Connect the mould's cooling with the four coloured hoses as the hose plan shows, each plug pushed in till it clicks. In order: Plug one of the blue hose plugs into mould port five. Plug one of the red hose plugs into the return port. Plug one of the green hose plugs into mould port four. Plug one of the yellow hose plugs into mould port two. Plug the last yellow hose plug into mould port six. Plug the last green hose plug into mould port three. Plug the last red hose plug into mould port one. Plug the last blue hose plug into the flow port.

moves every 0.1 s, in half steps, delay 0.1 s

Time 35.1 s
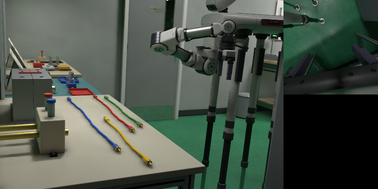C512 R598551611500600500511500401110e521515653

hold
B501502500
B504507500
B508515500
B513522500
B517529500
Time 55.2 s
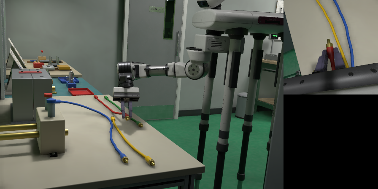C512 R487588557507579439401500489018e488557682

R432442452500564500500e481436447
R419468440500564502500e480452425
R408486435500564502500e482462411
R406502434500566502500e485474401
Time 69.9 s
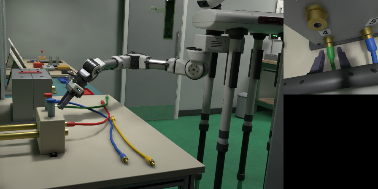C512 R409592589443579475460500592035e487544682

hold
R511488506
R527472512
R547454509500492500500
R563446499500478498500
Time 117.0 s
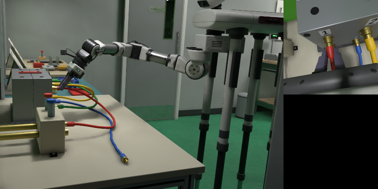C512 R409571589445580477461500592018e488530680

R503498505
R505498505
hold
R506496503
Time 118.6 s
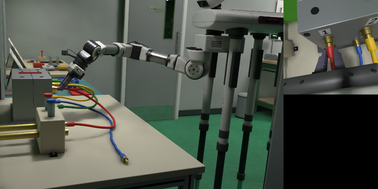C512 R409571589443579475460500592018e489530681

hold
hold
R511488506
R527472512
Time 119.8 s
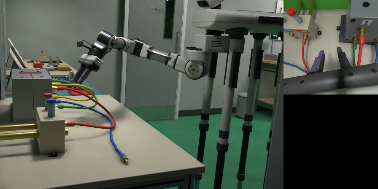C512 R433560571455579458432500573034e489526680

R573498385500462500500
R575500385500462500500
R574500387500462500500
R574500387500462498500
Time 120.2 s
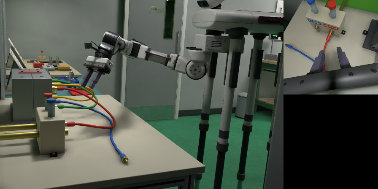C512 R448559547468579448415499552034e485527665

R574500387498462498500
R574500387498462500500
R574502389498462500500
R576506389500462500500
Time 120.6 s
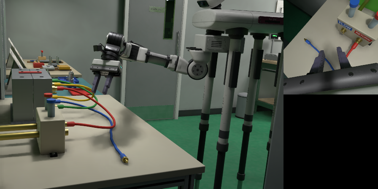C512 R461559526482579442405500530034e483529647

R571526395500460500500
R568550402498456500500
R555578421498456500500
R542602441498458500500
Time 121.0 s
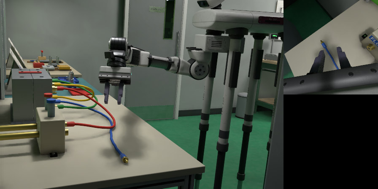C512 R477563504499579439400500502034e486535626

R532610460498462500500
R524608471498466500500
R517588478500474502500
R512564484500484500500
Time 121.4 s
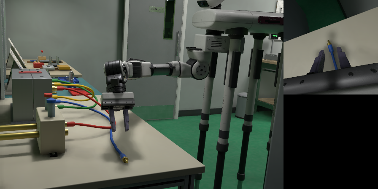C512 R486586492519579441405500470034e489550615

R507536491500492500500
hold
hold
hold
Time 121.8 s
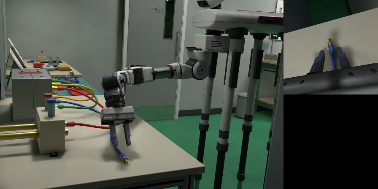C512 R488596489523579443407500463034e491555612

hold
hold
R501512496
R503524490
R506536487
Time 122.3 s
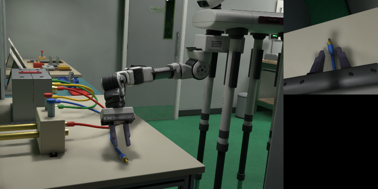C512 R488597489523579443407500463034e491555611

R508540485
R508536487
R504528488
hold
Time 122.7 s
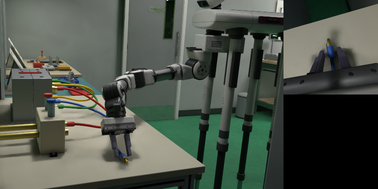C512 R489604486523579443407500463034e493559609

R500506498
hold
R500504500500500500467
hold
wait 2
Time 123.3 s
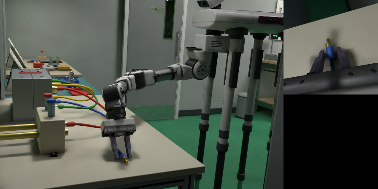C512 R489605486523579443407500463034e493559608

hold
hold
hold
hold
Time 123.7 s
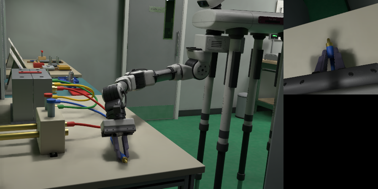C512 R489605486523579443407500463018e493559608

R497488506500504500500
R492472511500512500500
R483454518500528500500
R477448521500544500500
R470450528500554500500e478456545
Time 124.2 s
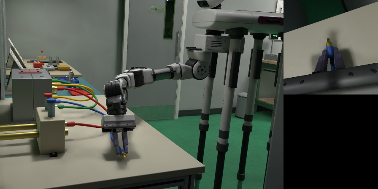C512 R487600488517579441404500472018e491556612

R467458534500558500500
R460470543500562500500
R457486551502562498500
R452494558502562498500
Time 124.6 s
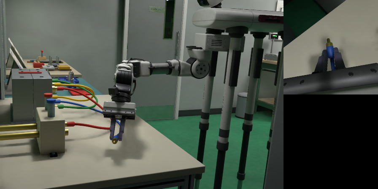C512 R480592495492579439401499512018e486546621

R451500560500562500500
R449502560500562500500
R450502556500562500500
R446502543502562500500
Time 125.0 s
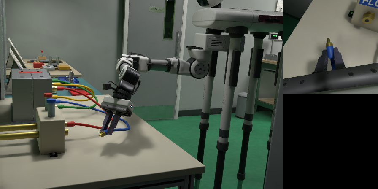C512 R470591507467579448415500553018e484541628

R444502529502562500500
R443502506500558500500
R445504492500552500500
R450504485500534500500
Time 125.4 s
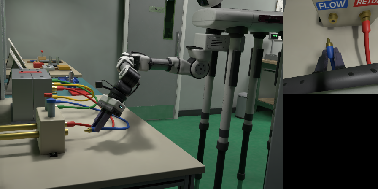C512 R459591513448579466446500584018e486539623

R458502484500518500500
R475502490
R493500495
hold
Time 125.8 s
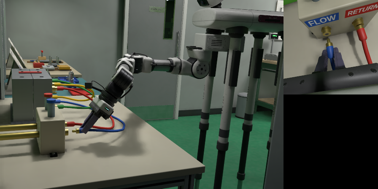C512 R450592510444579476461500592018e489540615

hold
hold
R492500497
R485500494
R481500491
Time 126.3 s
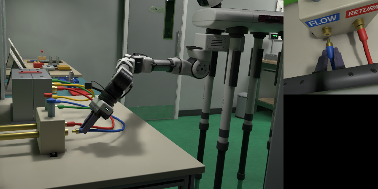C512 R450592510443579476460500592018e489540614

R479500491
R479500491
R479500491
R475500488
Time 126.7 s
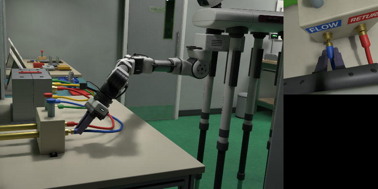C512 R446592508444579476461500592018e490541612

R475500488
R477500491
hold
R496498499
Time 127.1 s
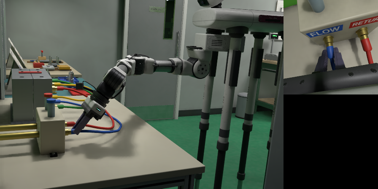C512 R444592507445580477461500592018e491541610

R504498503
R508498503
hold
R506498503
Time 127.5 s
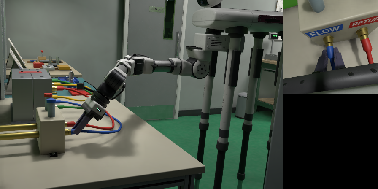C512 R444592507444579475460500592018e490541611

hold
R500498500500500500500
hold
R502498500
hold
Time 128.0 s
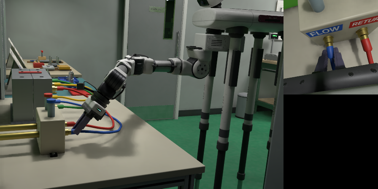C512 R444592507443579475460500592018e490541611

R500500500
hold
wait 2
R500500500500500500516
hold
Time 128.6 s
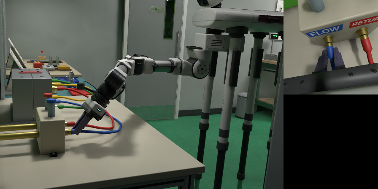C512 R444592507443579475460500592018e490541611

hold
hold
hold
R506488503
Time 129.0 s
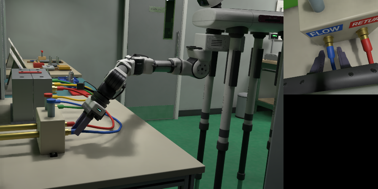C512 R444592507443579475460500592034e490542611

R515470506
R523444511
R527424512
R531410512
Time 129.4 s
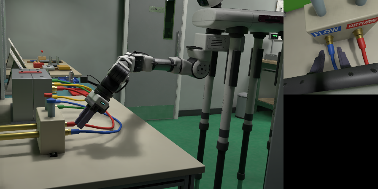C512 R447584509443579475460500592034e490538613

R534404515
R540402518
R544406520
R548410519502500500500
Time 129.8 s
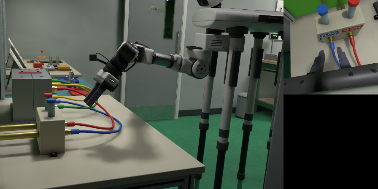C512 R455564512443579475460501592034e490528616

R548416521
R542432518
R530450514
R517472506
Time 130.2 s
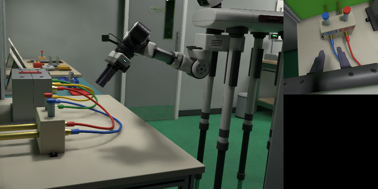C512 R464548516443579475460500592034e491518619

R506488503
hold
hold
hold
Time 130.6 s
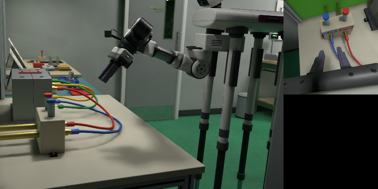C512 R465546517443579476460500592034e492516620

hold
hold
hold
hold
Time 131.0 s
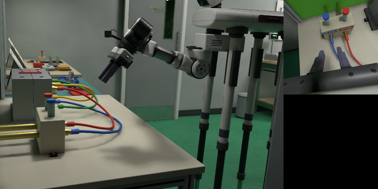C512 R465546517443579476460500592034e492516620

hold
hold
hold
hold
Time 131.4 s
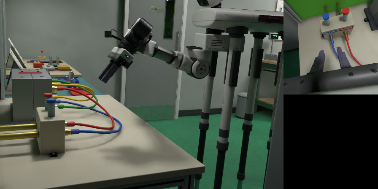C512 R465546517443579476460500592034e492516620

done
